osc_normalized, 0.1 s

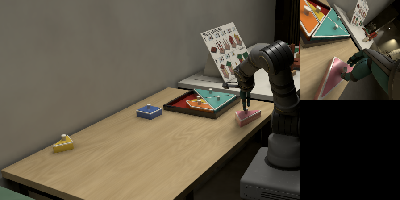R 278 -252 867, -3 -7 -100, 15 -99 6, 32, tips 13 17 105, 17 61 105, 3 61 105. Base. Camera -189 1501 1497, 44 -84 -31, -89 -45 -4

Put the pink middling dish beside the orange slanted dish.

[0.003, 0.005, -0.019, 0.000, 0.000, 0.000, 0.22, 0.000, 0.000, 0.000, 0.000, 0.000, 0.000, 0.000, 0.000, 0.000, 0.000, 0.000, 0.000]
